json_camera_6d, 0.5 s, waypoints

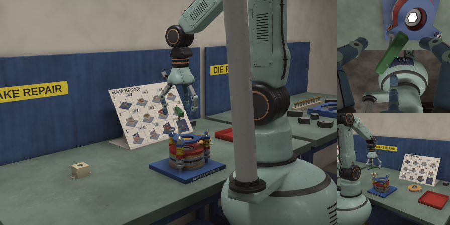R 44 -10 1174, 3 98 21, 98 -7 17, 97, tips 0 -57 146, 49 28 147, -49 28 147. Base. Camera 491, -3 -98 -21
{"arm": {"position": [0.044, -0.010, 1.174], "rotation": [-0.181, -0.199, 0.963, 0.983, -0.065, 0.171], "gripper": 0.097, "thumb": [0.000, -0.057, 0.146], "index": [0.049, 0.028, 0.147], "middle": [-0.049, 0.028, 0.147]}, "base": [0.000, 0.000, 0.000]}

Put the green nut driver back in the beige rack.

{"arm": {"position": [0.044, -0.010, 1.175], "rotation": [-0.181, -0.200, 0.963, 0.983, -0.064, 0.172], "gripper": 0.066, "thumb": [0.000, -0.040, 0.146], "index": [0.034, 0.019, 0.147], "middle": [-0.034, 0.019, 0.147]}, "base": [0.000, 0.000, 0.000]}
